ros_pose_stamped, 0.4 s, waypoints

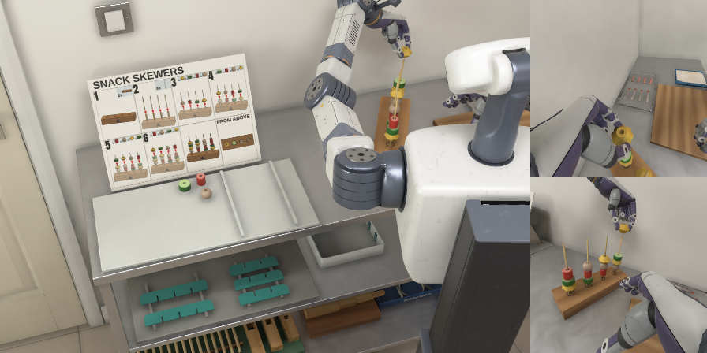R 536 -93 153, -3 48 -88, 94 32 14, 96, tips 15 -12 123, 21 106 124, 4 106 125, -13 107 122, -28 104 102. L 727 38 241, -28 -41 -87, -82 57 0, 13, tips 15 -27 124, 15 -67 125, 6 -45 66, -10 -42 59, -22 -41 53. Base. Camera -840 372 1261, 72 3 -69, 2 -100 -1
right_pose: {position: {x: 0.5355, y: -0.0929, z: 0.1529}, orientation: {x: -0.549, y: -0.798, z: -0.195, w: 0.155}}
right_gripper: {position: 0.0960}
right_thumb: {thumb_x: 0.0150, thumb_y: -0.0120, thumb_z: 0.1231}
right_index: {index_x: 0.0211, index_y: 0.1057, index_z: 0.1242}
right_middle: {middle_x: 0.0040, middle_y: 0.1062, middle_z: 0.1253}
right_ring: {ring_x: -0.0125, ring_y: 0.1067, ring_z: 0.1216}
right_little: {little_x: -0.0281, little_y: 0.1044, little_z: 0.1022}
left_pose: {position: {x: 0.7269, y: 0.0384, z: 0.2407}, orientation: {x: 0.449, y: -0.856, z: 0.120, w: 0.227}}
left_gripper: {position: 0.0134}
left_thumb: {thumb_x: 0.0152, thumb_y: -0.0273, thumb_z: 0.1242}
left_index: {index_x: 0.0152, index_y: -0.0669, index_z: 0.1252}
left_middle: {middle_x: 0.0063, middle_y: -0.0445, middle_z: 0.0660}
left_ring: {ring_x: -0.0099, ring_y: -0.0416, ring_z: 0.0593}
left_little: {little_x: -0.0216, little_y: -0.0406, little_z: 0.0534}
base: {forward: 0.0000, left: 0.0000, turn_left: 0.000}

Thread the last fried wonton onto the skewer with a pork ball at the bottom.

right_pose: {position: {x: 0.5355, y: -0.0932, z: 0.1531}, orientation: {x: -0.549, y: -0.798, z: -0.195, w: 0.156}}
left_pose: {position: {x: 0.7268, y: 0.0394, z: 0.2271}, orientation: {x: 0.449, y: -0.856, z: 0.120, w: 0.227}}
left_gripper: {position: 0.0000}
left_thumb: {thumb_x: 0.0159, thumb_y: -0.0331, thumb_z: 0.1231}
left_index: {index_x: 0.0155, index_y: -0.0619, index_z: 0.1239}
left_ring: {ring_x: -0.0100, ring_y: -0.0417, ring_z: 0.0593}
left_little: {little_x: -0.0214, little_y: -0.0406, little_z: 0.0533}
base: {forward: -0.0001, left: -0.0002, turn_left: 0.000}
